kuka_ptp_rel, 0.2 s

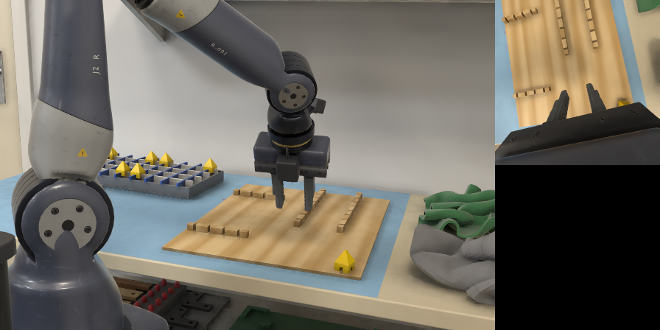R joints 47 12 111 29 45 -70, 369 -222 890, 43 4 -90, 8 -100 -1, 36. Torso joints 382. Base. Camera -534 -448 1171, 92 31 -23, 33 -94 2

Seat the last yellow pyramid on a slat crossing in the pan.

PTP_REL {A1 4.88, A2 0.60, A3 -0.54, A4 -0.59, A5 -0.81, A6 1.41}
